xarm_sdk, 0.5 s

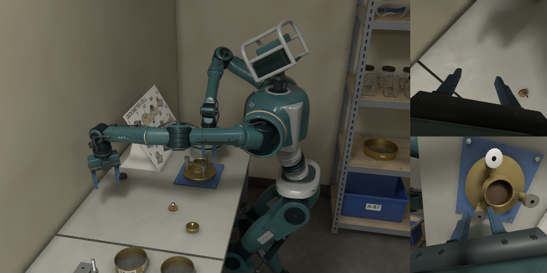R 314 16 87, 0 1 -100, 86 51 1, 37. L 594 421 130, -1 0 -100, -72 -69 0, 71. Base. Camera -175 1576 989, 28 -85 -45, -95 -30 -1
right.set_servo_cartesian([314.0, 16.0, 86.8, 179.7, -0.7, 120.3])
right.set_gripper_position(285)
left.set_servo_cartesian([593.5, 421.0, 130.1, 179.8, 0.5, -46.1])
left.set_gripper_position(551)
base.move(0.0, 0.0, 0.0)

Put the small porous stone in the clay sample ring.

right.set_servo_cartesian([314.6, -24.0, 127.5, 179.5, -0.3, 153.4])
right.set_gripper_position(220)
left.set_servo_cartesian([620.1, 341.9, 128.7, 180.0, -7.9, -46.1])
base.move(0.1, 0.0, 0.0)
